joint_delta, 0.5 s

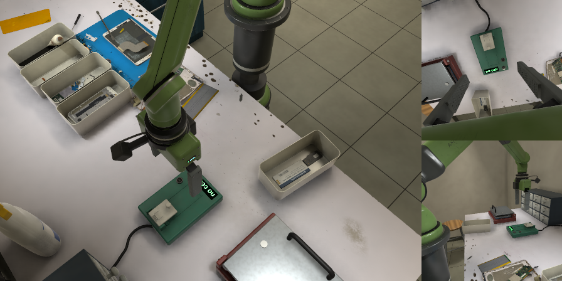R joints -27 46 78 -18 65 9, 443 224 928, 1 0 -100, 0 -100 0, 104. Camera 590 506 1533, -33 -40 -85, -75 66 -2

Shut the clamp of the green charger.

R499495498497517495500
